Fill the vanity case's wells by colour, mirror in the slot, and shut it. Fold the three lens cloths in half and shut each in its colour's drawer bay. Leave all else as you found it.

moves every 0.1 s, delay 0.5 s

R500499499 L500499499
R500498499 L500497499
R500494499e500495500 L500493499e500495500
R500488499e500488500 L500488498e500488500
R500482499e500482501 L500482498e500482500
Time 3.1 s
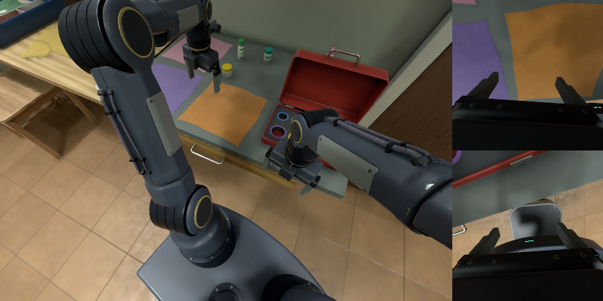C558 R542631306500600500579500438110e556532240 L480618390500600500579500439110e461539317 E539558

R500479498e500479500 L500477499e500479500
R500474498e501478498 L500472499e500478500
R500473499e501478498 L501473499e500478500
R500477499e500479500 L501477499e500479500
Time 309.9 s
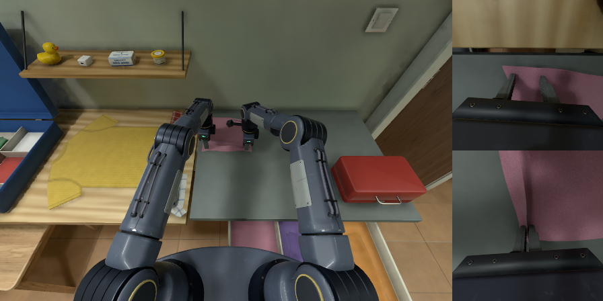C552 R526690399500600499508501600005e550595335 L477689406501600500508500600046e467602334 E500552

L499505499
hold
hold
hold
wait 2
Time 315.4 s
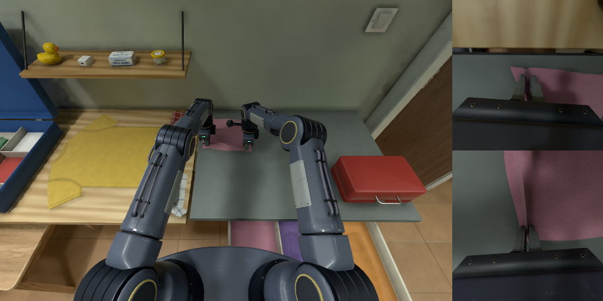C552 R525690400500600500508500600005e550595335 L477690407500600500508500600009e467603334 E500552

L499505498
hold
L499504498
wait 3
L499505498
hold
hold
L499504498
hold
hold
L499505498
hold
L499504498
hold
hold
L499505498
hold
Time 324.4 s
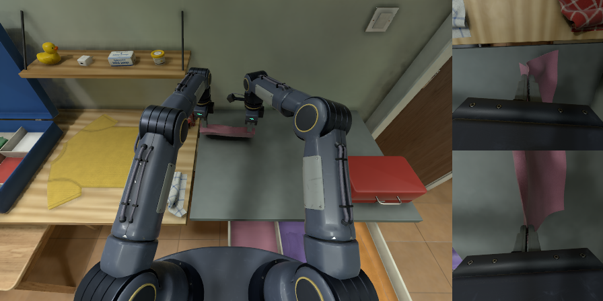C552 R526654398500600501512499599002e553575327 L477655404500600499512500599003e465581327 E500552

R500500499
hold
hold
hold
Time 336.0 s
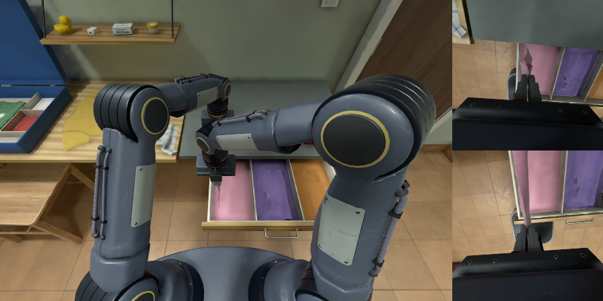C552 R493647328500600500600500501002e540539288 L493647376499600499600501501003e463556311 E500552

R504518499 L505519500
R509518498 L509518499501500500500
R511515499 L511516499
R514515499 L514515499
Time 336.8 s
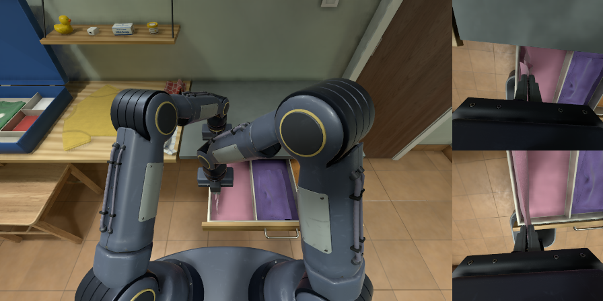C552 R493665328500600500600500501002e532545296 L493665376499600500600501502003e466564317 E500552

R515514499 L515513500
R515513499 L515513499
R516513499 L515513499
R516513499 L515513499
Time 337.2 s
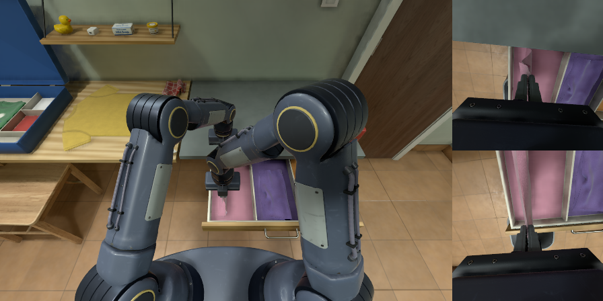C552 R499671328500600501600500501002e532547299 L499672376499600500600501502003e470568319 E500552

R517514499499500500500 L516514499
R516514500 L516514498
R516514500 L516514499
R516514499 L515513499
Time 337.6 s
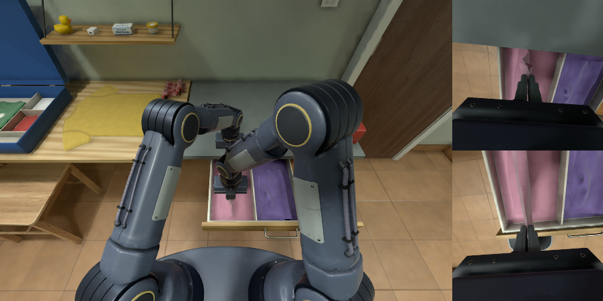C552 R506677328500600501600500501002e533549302 L505677377499600500600501502003e475573321 E500552

R517514499 L515513499
R516513499 L515513499
R515513500 L516514499
R513511500 L514512499
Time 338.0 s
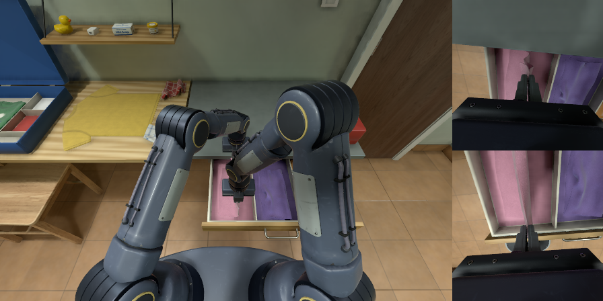C552 R511682328500600499600500501002e534552306 L511683377499600500600501502003e479577322 E500552

R511509499 L511509499
R508506499 L507506499
R505505499 L505504500
R502502499 L502501500
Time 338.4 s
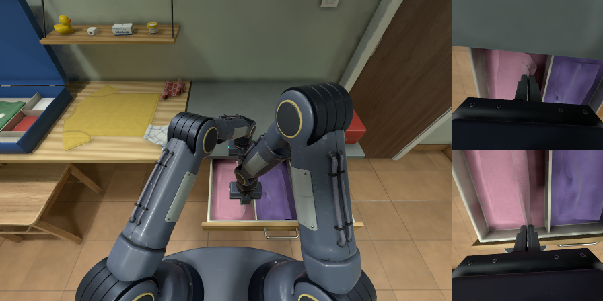C552 R519689328500600500600500501002e536556311 L518689377499600500600501502003e484585323 E500552

hold
hold
hold
R497501499 L497501499
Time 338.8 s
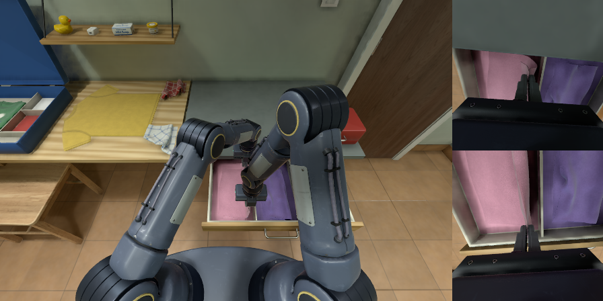C552 R523693328500600500600500501002e537558313 L522693377499600500600501502003e487589324 E500552

R495503499 L495503499
R492505499 L493504500
R489505500501500500500 L491505499
R487506500 L490507499
R486507499 L489507499
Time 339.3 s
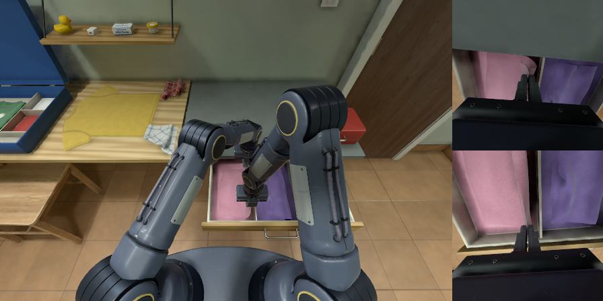C552 R524693328500600500600500501002e537558314 L523693377499600500600501502003e487589324 E500552

R486508499 L489507499
R485508499 L488507498
R485508499500499500500 L489507498
R485508499 L489507499
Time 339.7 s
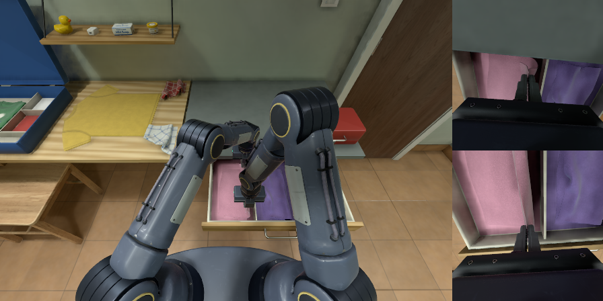C552 R520695328500600500600500501002e532561314 L520696377499600500600501502003e485589324 E500552

R486508499 L489507499
R486507499 L489507499
R486507498 L488507499
R486508499 L488507500
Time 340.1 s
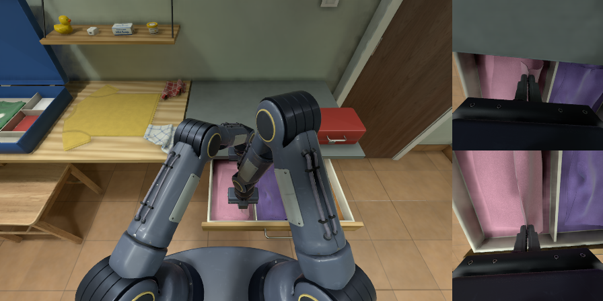C552 R515698328500600500600500501002e528563315 L516699377499600500600501502003e484590325 E500552

R487508498 L490508500
R489508499 L492509499
R494511499 L495511499
R499513499 L499512499500501499500
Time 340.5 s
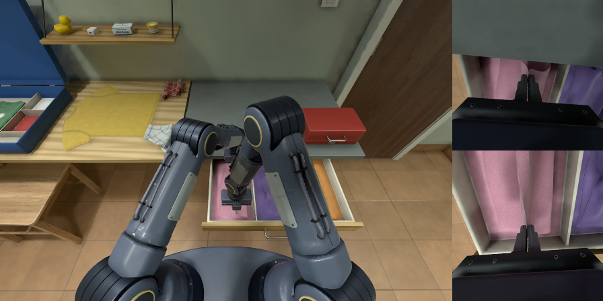C552 R509702328500600500600500502002e522567315 L512702376499600500600501502003e482590326 E500552

R503513499 L502512499
R503510499 L503510499500500500500
R503507499 L503507499
R502505500 L501505499
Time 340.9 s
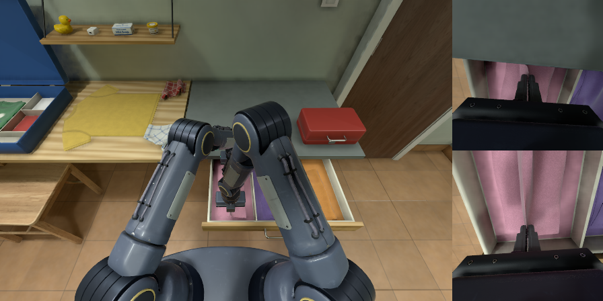C552 R504705328500600500600500502002e517570315 L508705376499600500600501502003e480592328 E500552

L500503500
hold
hold
hold
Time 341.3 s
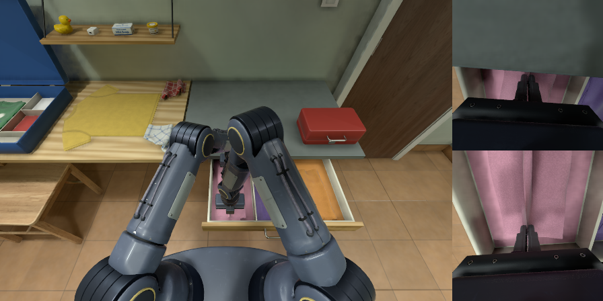C552 R504710327500600500600500502002e516575317 L508710376500600499600500502003e480595329 E500552

R501496499 L500497500
R502492499 L501493500
R502488499 L502488499
R503486499 L503485499
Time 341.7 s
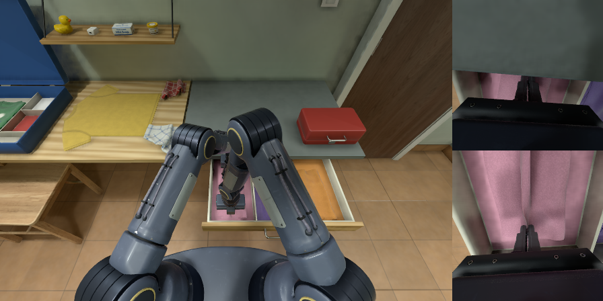C552 R505712328500600500600500502002e515576318 L508712376500600499600500502003e481597329 E500552

R503484499 L504483499
R503483499 L504484498
R503483499 L504484499
R503483499 L504485499
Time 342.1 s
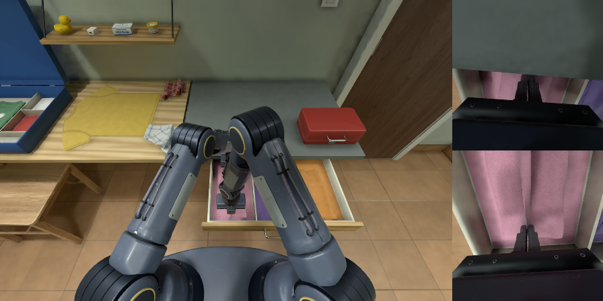C552 R505710328500600500600500502002e516575318 L508710376500600499600500502003e481596329 E500552

R505484499 L505486500
R507486499 L507488500
R509487499 L510488500
R510488499 L511489499
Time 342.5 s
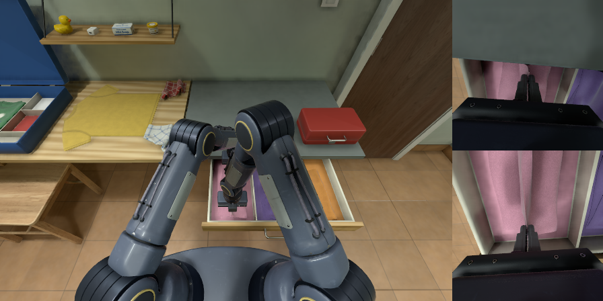C552 R506703328500600500600500502002e519569316 L510704376500600500600500502003e481592327 E500552

R511488499 L511490499
R511487499 L511490500
R511488499 L512491500
R511490499 L511494499
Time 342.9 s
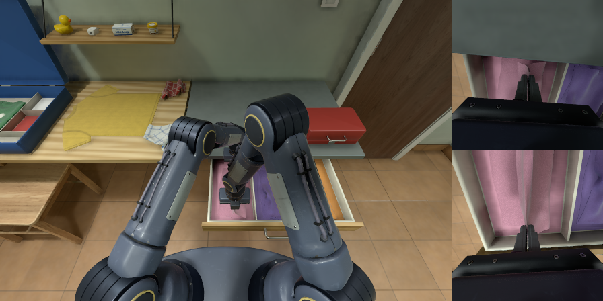C552 R509697328500600500600500502002e524562313 L513698377500600499600500502003e482588326 E500552

R511494499 L510499499
R511499499 L510503499
R512504499 L511506499
R512508499 L511507500
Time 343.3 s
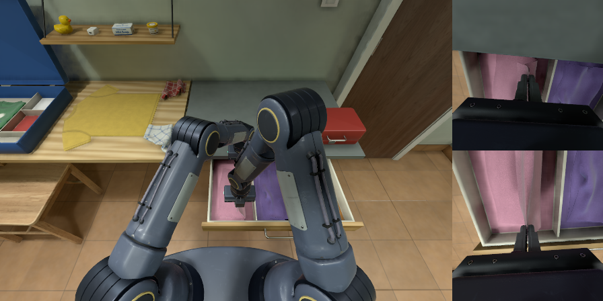C552 R514692328500600500600500502002e530558311 L518694377500600499600500502003e484587324 E500552

R511509499 L509508500
R510507499 L508507500
R507505499 L506506499
R504504499 L504503499501500500500
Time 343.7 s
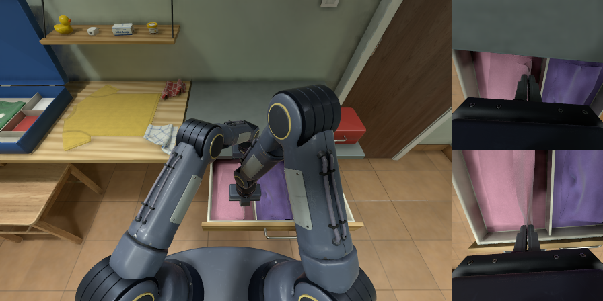C552 R518691328500600500600500502002e533557311 L521695377500600499600500502003e486589324 E500552

R502502499 L502501500
R501500499500501500500 L500500500
hold
hold
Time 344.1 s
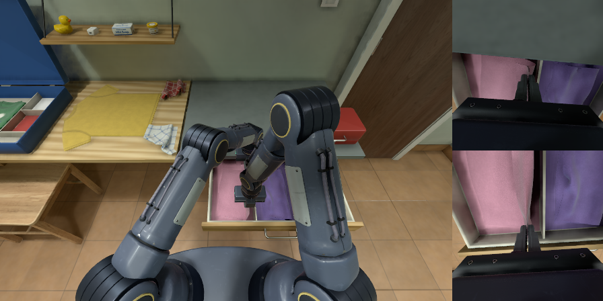C552 R522694328500600500600500502002e534559313 L525698377500600499600500502003e489593324 E500552

hold
hold
R497501499 L498500499
R494502500 L496501499
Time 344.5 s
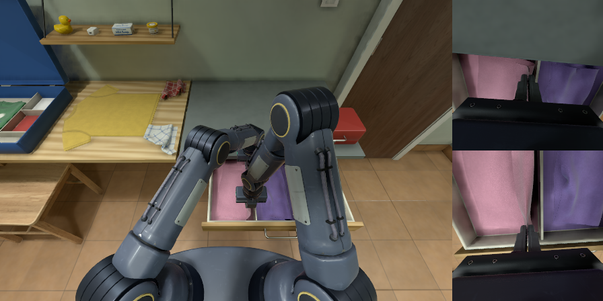C552 R523695328500600500600500501002e534560314 L526699377500600500600500502003e489595324 E500552

R490504500 L493503500
R488504500 L492504500
R487505499 L491504499
R487505499 L491504499
R488505499 L491504499
R488505499 L491503499
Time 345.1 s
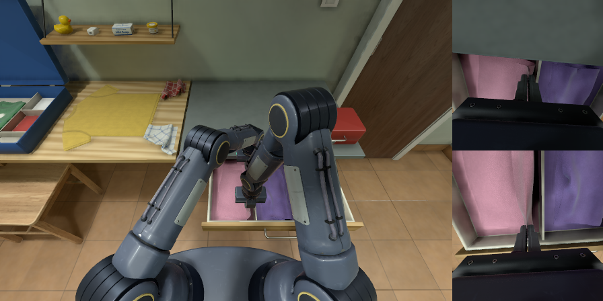C552 R522696328500600500600500501002e533561315 L525699377500600500600500502003e489594324 E500552

R487505500 L491503499
R487505500 L491503499
R488506500 L492505499
R489507500500500500500 L493505499
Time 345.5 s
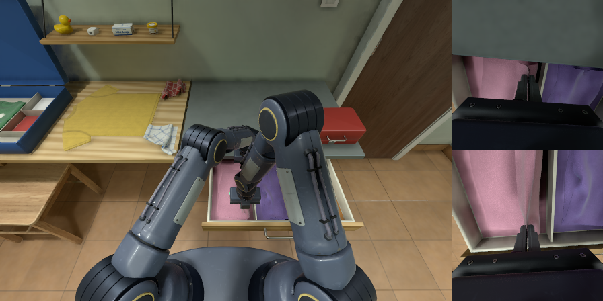C552 R517698328500600500600500501002e529563315 L522701377500600500600500502003e487594325 E500552

R490509499 L493506499
R491509499 L493506499
R491510499 L493507499
R491509500 L494507499
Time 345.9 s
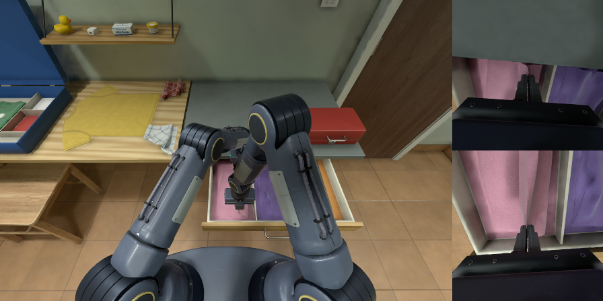C552 R512701328500600500600500501002e524566315 L518703377500600500600500502003e485594326 E500552

R492510500 L495508499
R494510499 L496508499
R497510499 L497508499
R499509499 L499507499
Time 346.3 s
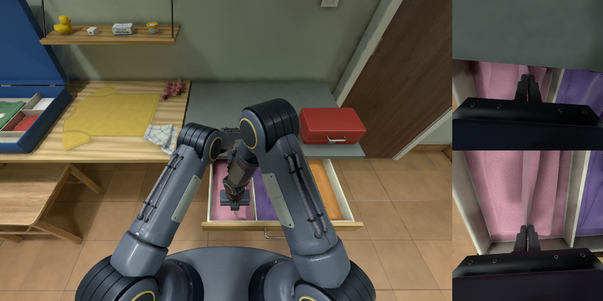C552 R508704328500600500600500501002e521569316 L516706377500600500600500502003e484595327 E500552

R500507499 L500505499
R500505499 L499505499
R500503499 L499504499
hold
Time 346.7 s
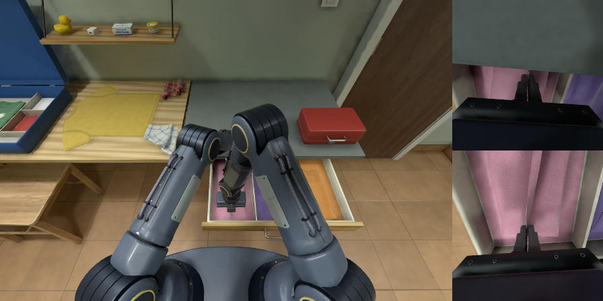C552 R505709328500600500600500501002e516574317 L513709377500600500600500502003e484597328 E500552

hold
hold
hold
R500500499
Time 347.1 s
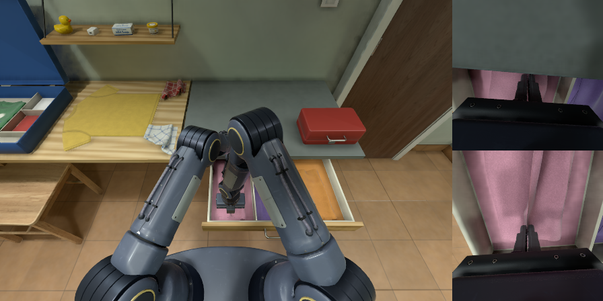C552 R505711329500600500600500501002e515576318 L513711377500600500600500502003e484598328 E500552

L500500500
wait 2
R500501499 L500500499
hold
R500500499
hold
L500501500
R499500499
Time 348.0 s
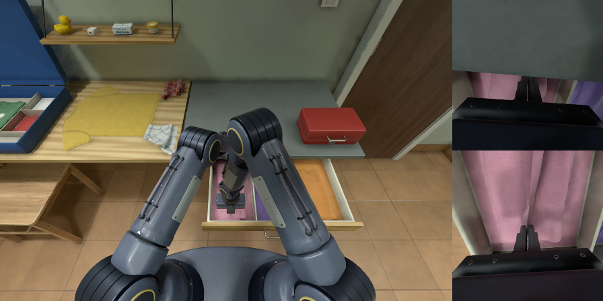C552 R505712329500600500600500501002e515576318 L513712377500600500600500502003e484599328 E500552

R499501499 L500500499
R499501499500500500515 L499499499500500500514
R498500499500500500507 L498500499500500500508
R497499499500500500512 L497500500500500500516
R496499498 L496500500
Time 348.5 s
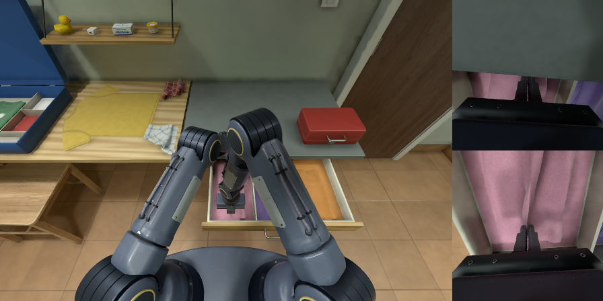C552 R505712329500600500600500501002e515576318 L513712377500600500600500502003e484599328 E500552

R496499499500500500512 L496500499500500500523
R496500499 L497499499
R496500500500500500505 L497499499500500499509
R497499500 L497499499
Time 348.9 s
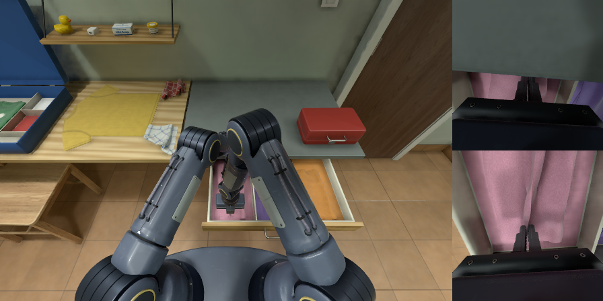C552 R504712329500600500600500501009e515577318 L513712377500600500600500502003e484599328 E500552

R497499500500500500506 L497499499500500500507
R496500499 L497499499
R496500499500500500506 L497499499500500500508
R496499499 L497499499
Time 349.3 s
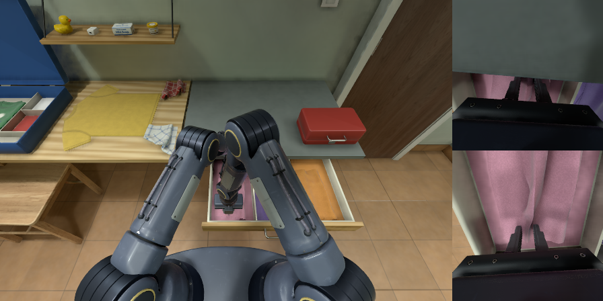C552 R503712328500600500600500501026e514577318 L512712377500600499600500502032e483599328 E500552

R497499499500500500506 L497499499500500500507
R497500499 L497499499
R497499499 L497499500
hold
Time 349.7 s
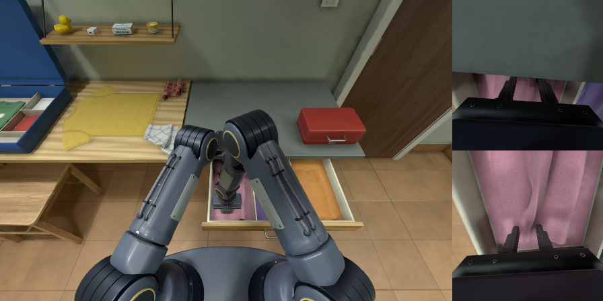C552 R501712328500600500600500502037e513577317 L510712376500600499600500502047e482598328 E500552

L499499499
hold
L500500499
hold
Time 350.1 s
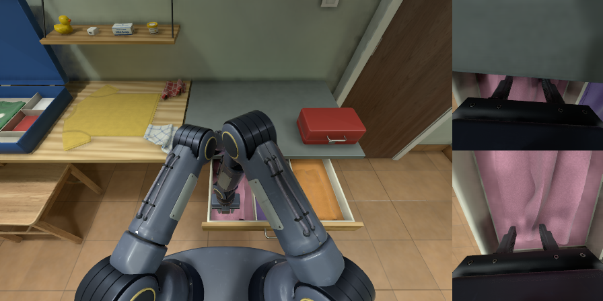C552 R500712328500600500600500501044e513577317 L509712377500600499600500502056e481598329 E500552

hold
hold
R500497500 L500497499
R500494500 L500495499501500500500
R500491499 L500493499
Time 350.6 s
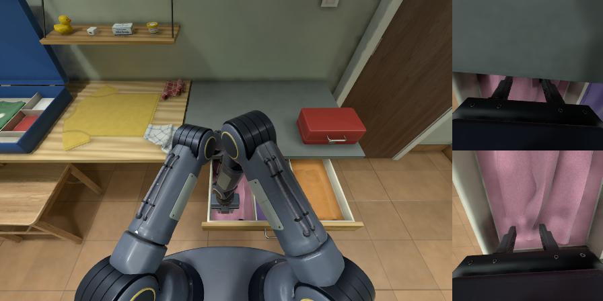C552 R499712328500600500600500502044e512577317 L509712377500600499600500502056e481597329 E500552

R501490500 L500492499
R503492503 L501492500
R505496505500500500489 L502493499500500500484
R506498507 L503495498
R507498508 L505496498
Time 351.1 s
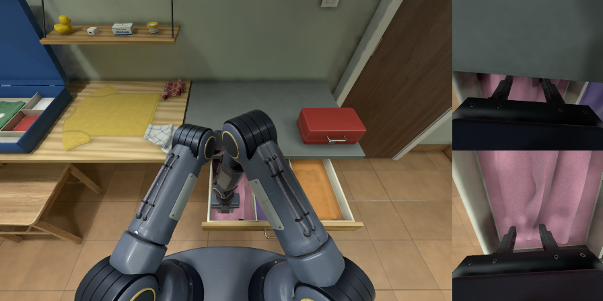C552 R500711328500600500600500502044e513575316 L509711376500600500600500502056e481596328 E500552

R508498509 L506498498
R508498509 L506499498
R508499508 L504501498
R507500507 L503504499
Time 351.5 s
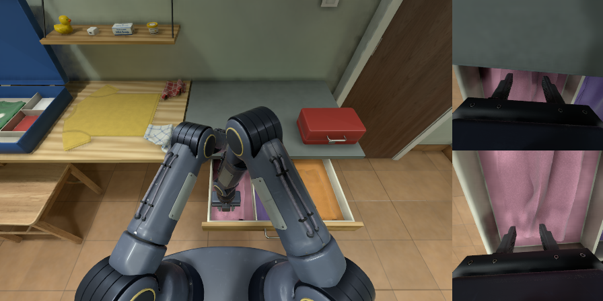C552 R501708330500600500600500502044e515574316 L509709377500600500600500502056e481595328 E500552

R505503505 L501506499
R503506503 L500506499
R501508500 L500505499
R500508499 L500505499
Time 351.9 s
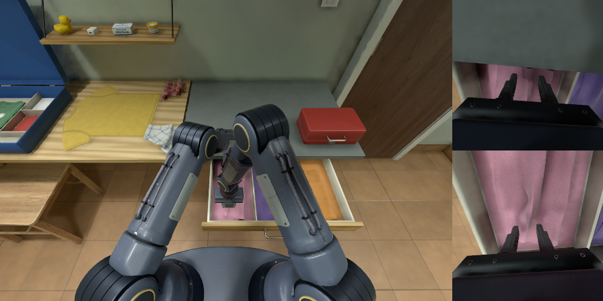C552 R503708333500600500600500502033e519574318 L511708376500600500600500502040e482594327 E500552

R499506499 L499503499
R499505499 L499502499
hold
hold
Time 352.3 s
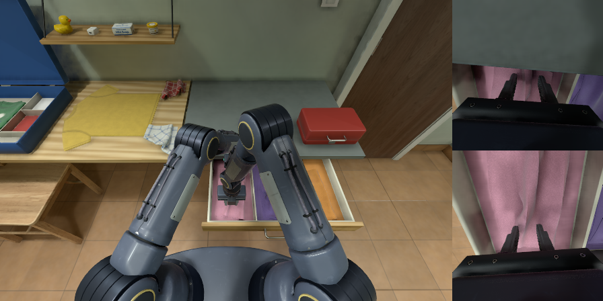C552 R506709336500600500600500502033e521575320 L512710376500600500600500502040e483596328 E500552

hold
hold
hold
R500500499 L500500499
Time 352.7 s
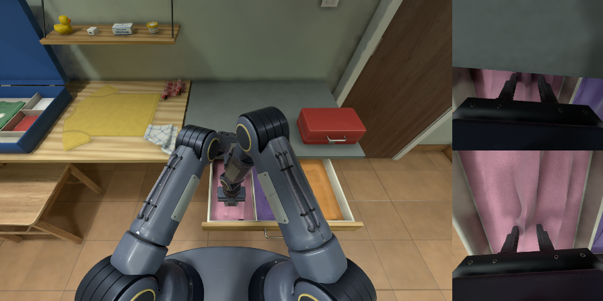C552 R506712336500600500600500502033e520578321 L512712376500600500600500502040e483598328 E500552

L500501499
R500501499 L500502499
R500501500 L500502500
R500502500
L500502499
hold
